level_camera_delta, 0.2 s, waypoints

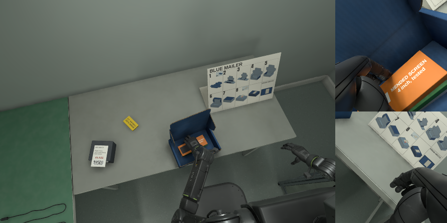R 594 1065 208, -12 99 5, -39 -9 92, 76, tips 13 -5 105, 18 84 105, 4 84 105, -10 84 102, -23 83 88. L 109 1109 277, -1 100 2, 41 2 -91, 75, tips 13 5 104, 18 -80 107, 4 -84 105, -10 -84 102, -23 -83 88. Base. Camera 1947, -3 92 40, 100 3 0

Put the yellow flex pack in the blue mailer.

R500500500500500500499t500500500i500500500m499500500r500500500l500500500 L500500501500500500501t500501500i500497498m500500500r500500500l500500500 B500500500
